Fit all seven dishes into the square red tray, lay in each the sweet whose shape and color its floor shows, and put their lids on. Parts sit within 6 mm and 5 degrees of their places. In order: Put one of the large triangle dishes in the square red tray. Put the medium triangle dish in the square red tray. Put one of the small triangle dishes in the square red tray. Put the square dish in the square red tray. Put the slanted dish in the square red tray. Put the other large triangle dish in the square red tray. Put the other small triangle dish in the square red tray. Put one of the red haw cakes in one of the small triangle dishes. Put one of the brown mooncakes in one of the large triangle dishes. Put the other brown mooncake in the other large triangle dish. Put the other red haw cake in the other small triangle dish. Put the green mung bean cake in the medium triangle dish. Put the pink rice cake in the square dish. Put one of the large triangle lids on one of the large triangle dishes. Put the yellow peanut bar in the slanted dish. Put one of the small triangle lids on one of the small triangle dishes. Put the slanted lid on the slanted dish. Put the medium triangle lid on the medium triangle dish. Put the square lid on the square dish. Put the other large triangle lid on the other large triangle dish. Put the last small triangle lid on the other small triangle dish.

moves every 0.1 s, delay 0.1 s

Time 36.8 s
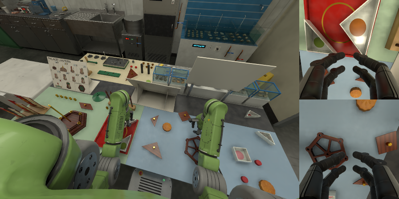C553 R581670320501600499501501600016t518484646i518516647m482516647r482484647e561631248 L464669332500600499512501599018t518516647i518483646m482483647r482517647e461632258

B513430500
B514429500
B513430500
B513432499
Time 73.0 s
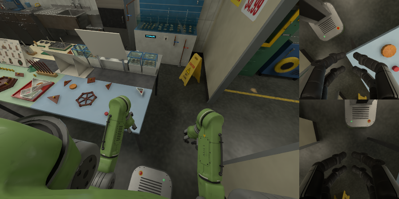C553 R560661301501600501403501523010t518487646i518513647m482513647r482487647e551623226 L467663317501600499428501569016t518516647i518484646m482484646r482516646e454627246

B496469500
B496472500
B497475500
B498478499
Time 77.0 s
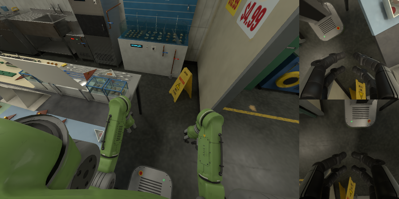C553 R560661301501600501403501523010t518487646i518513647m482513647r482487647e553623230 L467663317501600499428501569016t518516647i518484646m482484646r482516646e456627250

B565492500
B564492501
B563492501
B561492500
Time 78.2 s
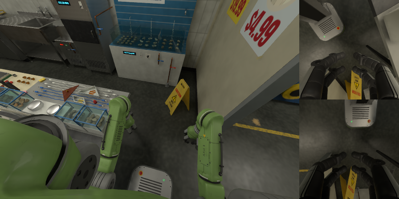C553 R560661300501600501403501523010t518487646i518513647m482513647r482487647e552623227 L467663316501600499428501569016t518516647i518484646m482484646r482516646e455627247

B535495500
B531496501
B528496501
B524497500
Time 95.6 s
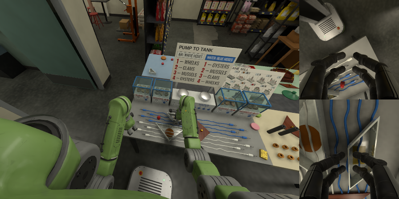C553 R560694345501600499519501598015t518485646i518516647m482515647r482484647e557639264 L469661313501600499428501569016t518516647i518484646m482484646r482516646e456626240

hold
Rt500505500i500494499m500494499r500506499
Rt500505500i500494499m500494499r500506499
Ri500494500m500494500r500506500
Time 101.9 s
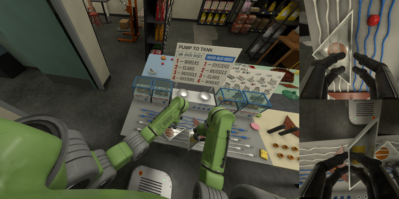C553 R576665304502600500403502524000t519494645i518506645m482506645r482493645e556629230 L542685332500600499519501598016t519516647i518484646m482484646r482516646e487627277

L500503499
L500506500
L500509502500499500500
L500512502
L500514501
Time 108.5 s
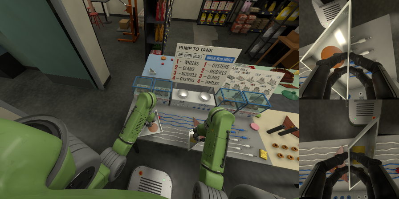C553 R577665304502600500403502524000t519493645i518506645m482506645r482493645e556629231 L495668326501600499412501548000t519505645i518493646m482493645r482505645e463629259

L481496495500485500500
L482497495500486500500
L484497496500488500500
L489498496499491500500
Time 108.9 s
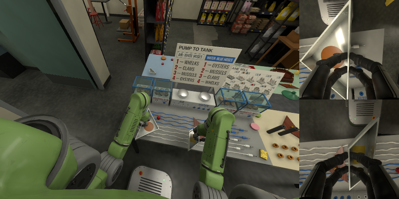C553 R577665304502600500403502524000t519493645i518506645m482506645r482493645e556629231 L488667325501600500405501531000t519505645i518493646m482493645r482505645e461629256

L494498497499494500500r500462471
L498499497500497501500
L500499498
L501500498500500500500
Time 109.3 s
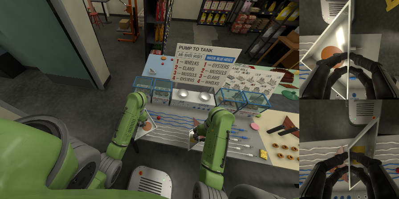C553 R577665304502600500403502524000t519493645i518506645m482506645r482493645e556629231 L485666324501600500403501524000t519505645i518493646m482493645r482505645e460628254

hold
hold
B499501497
B498502490
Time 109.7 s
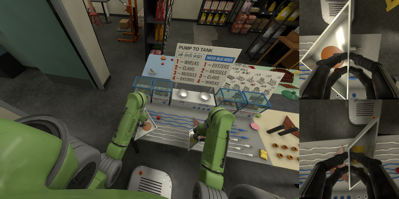C553 R577665304502600500403502524000t519493645i518506645m482506645r482493645e556629231 L485667324501600499403501524000t519505645i518493646m482493645r482505645e460628254

L501499498 B497504483
B495505476
B494507469
B492509461
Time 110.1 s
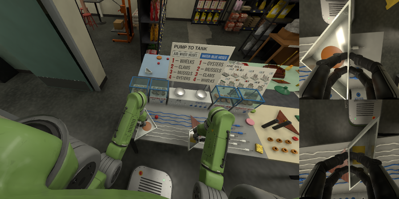C553 R576665303502600500403502524000t519493645i518506645m482506645r482493645e556629230 L485666324501600499403501524000t519505645i518493646m482493645r482505645e460628254

B491511455
B490512449
B490513444
Li500542466r500462472 B489514438
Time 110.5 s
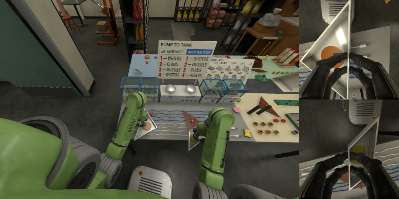C553 R577665303502600500403502524000t519493645i518506645m482506645r482493645e556629230 L485666324501600499403501524000t519505645i518493646m482493645r482505645e461628254

B487517432
B486517428
B486517425
B486517421
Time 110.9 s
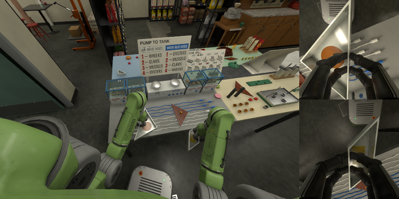C552 R574665307501600501403501524000t519493645i518506645m482506645r482493645e552629237 L483666327500600500403500524000t519505645i518493646m482493645r482505645e457629261

B485519419
B485521416
B485522414
B484521413
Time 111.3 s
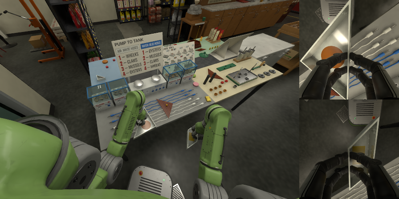C553 R575666307502600500403502524000t519494645i518506645m482506645r482493645e555629236 L483667328501600499403501524000t519505645i518493646m482493645r482505645e459629260

B484520413
B484520412
B484520413
B484520415
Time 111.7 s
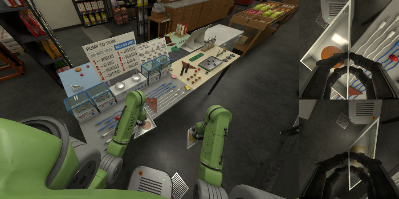C553 R574666308501600501403501524000t519494645i518506645m482506645r482493645e553629238 L483666328500600499403500524000t519505645i518493646m482493645r482505645e458629261

B485520417
B485519419
B486518423
Rt500527483 B486518426
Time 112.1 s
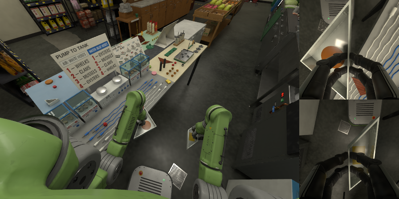C553 R575665308502600500403502524000t519494645i518506645m482506645r482493645e555629237 L483667328501600499403501524000t519505645i518493646m482493645r482505645e459629261

B487517430
B488515434
B489513440
B489512446
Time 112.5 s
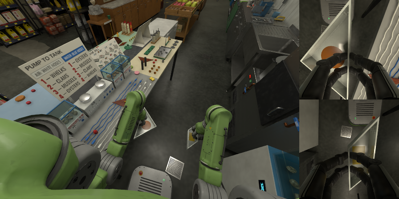C553 R575666308502600500403501524000t518494645i518506645m482506645r482493645e554629237 L483667328501600499403501524000t519505645i518493646m482493645r482505645e459629261

B490511452
B492510458
B494508465
B495507471
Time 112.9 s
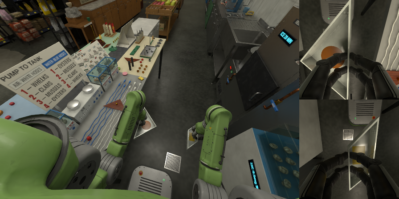C553 R575665308502600500403501524000t519494645i518506645m482506645r482493645e554629237 L483667328501600499403501524000t519505645i518493646m482493645r482505645e459629261

B496505478
B497503485
hold
hold
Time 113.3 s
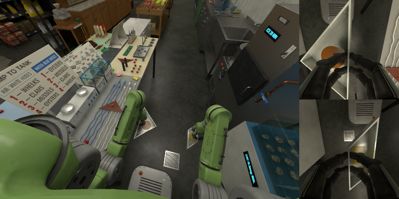C553 R575666308502600500403502524000t519494645i518506645m482506645r482493645e554629237 L483667328501600499403501524000t519505645i518493646m482493645r482505645e459629261

hold
hold
B499500498
B495500492
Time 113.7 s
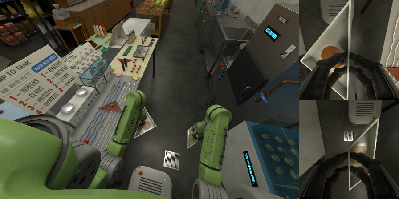C553 R574666307502600500403501524000t519494645i518506645m482506645r482493645e554629237 L483667328501600499403501524000t519505645i518493646m482493645r482505645e458629260

B491500485
B486500478
B482501472
B477501465
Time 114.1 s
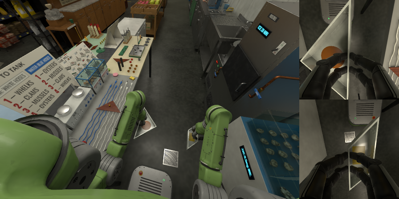C553 R574666307502600500403502524000t519494645i518506645m482506645r482493645e554629236 L483667327501600499403501524000t519505645i518493646m482493645r482505645e458629259

B473501458
B469501452
B466502446
B462502441
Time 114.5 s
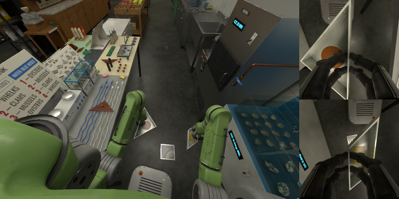C553 R574666307502600500403501524000t519494645i518506645m482506645r482494645e554629236 L483667328501600499403501524000t519505645i518493646m482493645r482505645e458629260

Li500542465r500463473 B459502436
B456502432
B453503427
B451503423
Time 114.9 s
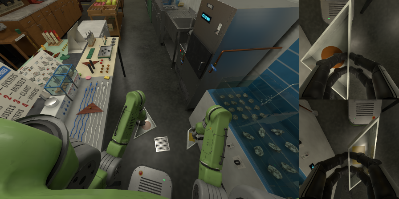C553 R574666307501600500403501524000t518494645i518506645m482506645r482494645e553629236 L483667327500600499403501524000t519505645i518493646m482493645r482505645e458629260

B449504420
B447504417
B446504415
B445504414
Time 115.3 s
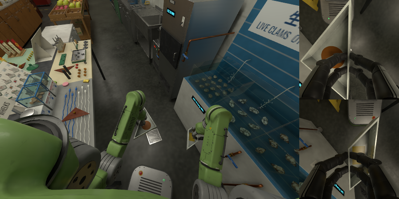C553 R574666307501600500403501524000t519494645i518506645m482506645r482494645e553629237 L483667328500600499403501524000t519505645i518493646m482493645r482505645e458629260

B444505412
B444505412
B444504412
B445504413
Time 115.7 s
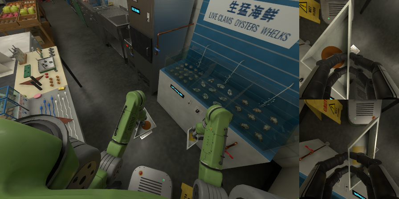C553 R574666307501600500403501524000t518494645i518506645m482506645r482494645e553629237 L483667328500600499403501524000t519505645i518493646m482493645r482505645e458629261

B446504415
B447504417
B448504418
B450504421
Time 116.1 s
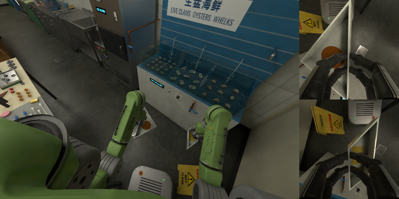C553 R574666308501600500403501524000t519494645i518506645m482506645r482494645e553629237 L483667328500600499403501524000t519505645i518493646m482493645r482505645e458629261

B452503425
B455503430
B458502434
B461502439
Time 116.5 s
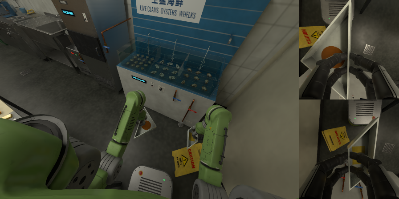C553 R574666308501600501403501524000t518494645i518506645m482506645r482494645e554629238 L483666328500600499403501524000t519505645i518493646m482493645r482505645e458629261

B464502444
B468502450
B472501455
B476500462
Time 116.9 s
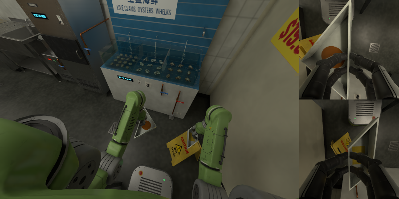C553 R574665308502600501403501524000t518494645i518506645m482506645r482494645e554630238 L483666328501600499403501524000t519505645i518493646m482493645r482505645e459629261

B480500469
B484500476
B489501482
B494500490
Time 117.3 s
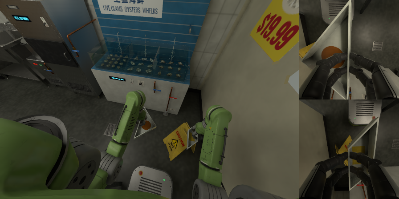C553 R574665308502600501403501524000t519494645i518506645m482506645r482494645e554630238 L483666328501600499403501524000t519505645i518493646m482493645r482505645e458629261

Li500543464m500540469r500463474
hold
hold
hold
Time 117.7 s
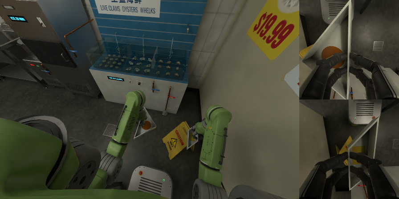C553 R574666307502600500403502524000t518494645i518506645m482506645r482494645e554629237 L483667328501600499403501524000t519505645i518493646m482493645r482505645e459629260

hold
hold
hold
B498500500
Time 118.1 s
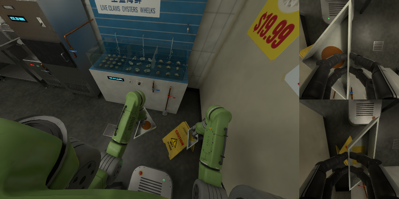C553 R574665307502600500403501524000t519494645i518506645m482506645r482494645e554629237 L483667328501600499403501524000t519505645i518493646m482493645r482505645e458629261

B495500500
B491500500
B487500500
B484500500
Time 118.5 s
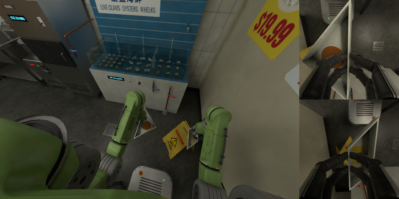C553 R574666307502600500403502524000t518494645i518506645m482506645r482494645e554629235 L483667327501600499403501524000t519505645i518493646m482493645r482505645e458629259

B481500500
B478500500
B474499500
B471499500
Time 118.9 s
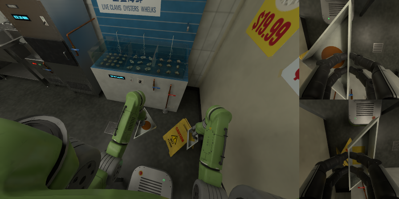C553 R574666307502600500403502524000t519494645i518506645m482506645r482494645e554629236 L483667328501600499403501524000t519505645i518493646m482493645r482505645e458629260

B468500500
B465500500
B462500500
B458499500
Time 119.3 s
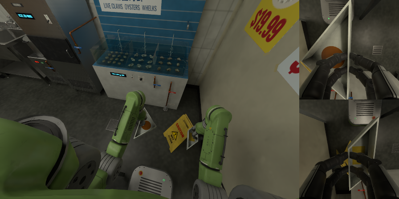C553 R574666307502600500403501524000t518494645i518506645m482506645r482494645e554629236 L483667327501600499403501524000t519505645i518493646m482493645r482505645e458629260

Rt500526483i500459466 B455499500
B453499501
B451500501
B448500500
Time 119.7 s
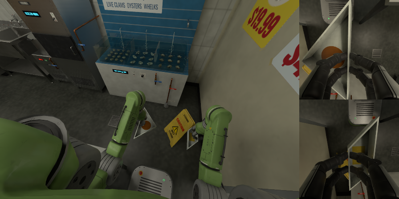C553 R574666307502600500403501524000t518493645i518506645m482506645r482494645e554629236 L483667328501600499403501524000t519505645i518493646m482493645r482505645e458629260

B445499500
B442499500
B440499500
B438500500
